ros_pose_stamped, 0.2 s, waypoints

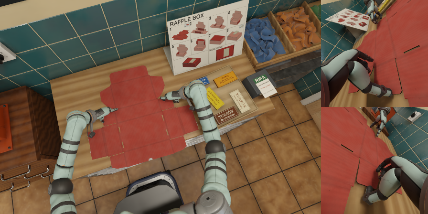R 565 -275 9, 6 13 -99, 43 89 14, 28, tips 13 12 90, 13 67 91, 5 37 63. L 592 46 17, 5 -12 -99, -37 92 -13, 58, tips 15 8 102, 13 -89 104, 6 -36 63. Base. Camera 256 -112 1010, 28 -10 -95, -33 -94 1
right_pose: {position: {x: 0.5646, y: -0.2745, z: 0.0087}, orientation: {x: 0.223, y: 0.972, z: 0.070, w: 0.013}}
right_gripper: {position: 0.0275}
right_thumb: {thumb_x: 0.0130, thumb_y: 0.0118, thumb_z: 0.0905}
right_index: {index_x: 0.0133, index_y: 0.0672, index_z: 0.0910}
right_middle: {middle_x: 0.0053, middle_y: 0.0366, middle_z: 0.0626}
left_pose: {position: {x: 0.5916, y: 0.0463, z: 0.0167}, orientation: {x: -0.187, y: 0.980, z: -0.066, w: 0.011}}
left_gripper: {position: 0.0577}
left_thumb: {thumb_x: 0.0152, thumb_y: 0.0077, thumb_z: 0.1020}
left_index: {index_x: 0.0128, index_y: -0.0889, index_z: 0.1039}
left_middle: {middle_x: 0.0056, middle_y: -0.0362, middle_z: 0.0625}
base: {forward: 0.0000, left: 0.0000, turn_left: 0.000}

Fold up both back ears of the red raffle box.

right_pose: {position: {x: 0.5653, y: -0.2639, z: -0.0028}, orientation: {x: 0.223, y: 0.972, z: 0.069, w: 0.014}}
right_gripper: {position: 0.0281}
right_thumb: {thumb_x: 0.0130, thumb_y: 0.0107, thumb_z: 0.0899}
right_index: {index_x: 0.0128, index_y: 0.0678, index_z: 0.0915}
right_middle: {middle_x: 0.0054, middle_y: 0.0367, middle_z: 0.0631}
left_pose: {position: {x: 0.5912, y: 0.0458, z: 0.0152}, orientation: {x: -0.184, y: 0.981, z: -0.066, w: 0.011}}
left_gripper: {position: 0.0558}
left_thumb: {thumb_x: 0.0172, thumb_y: 0.0069, thumb_z: 0.1031}
left_index: {index_x: 0.0128, index_y: -0.0890, index_z: 0.1042}
left_middle: {middle_x: 0.0056, middle_y: -0.0362, middle_z: 0.0626}
base: {forward: 0.0001, left: -0.0002, turn_left: -0.001}
